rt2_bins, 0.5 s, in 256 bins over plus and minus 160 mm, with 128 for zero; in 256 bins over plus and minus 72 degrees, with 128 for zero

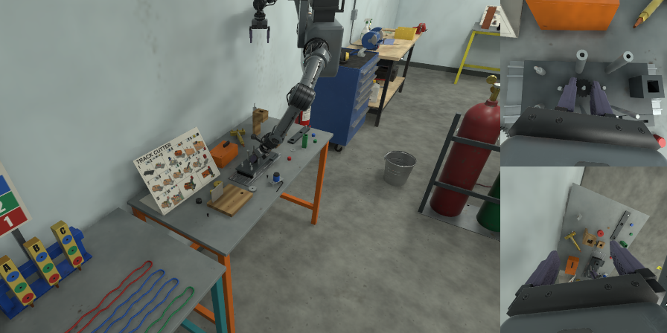R 340 -218 593, 0 0 -100, -100 0 0, 94. L 352 326 69, 45 -38 -81, -64 -77 0, 28. Base. Camera 286 1860 1079, 5 -82 -57, -100 -5 -1

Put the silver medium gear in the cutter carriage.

0 128 128 128 128 128 128 0 128 128 132 128 128 128 137 128 128 128
